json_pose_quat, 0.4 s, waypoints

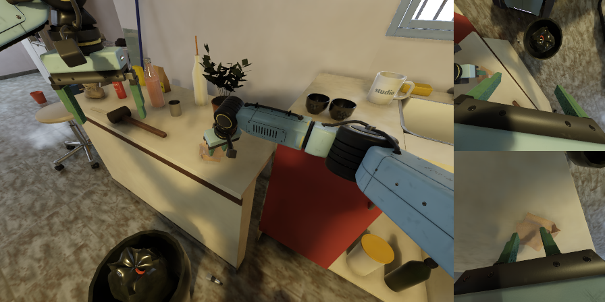R 620 -86 794, 40 13 -91, -31 95 0, 43. L 492 152 1032, 0 0 -100, 0 100 0, 110. Camera 105 -17 1221, 75 -15 -64, -20 -98 0
{"right": {"position": [0.620, -0.086, 0.794], "rotation": [0.210, -0.153, 0.965, 0.035], "gripper": 0.043}, "left": {"position": [0.492, 0.152, 1.032], "rotation": [0.001, 0.000, 1.000, 0.000], "gripper": 0.110}}

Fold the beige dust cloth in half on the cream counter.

{"right": {"position": [0.619, -0.086, 0.788], "rotation": [0.212, -0.154, 0.964, 0.035], "gripper": 0.046}}
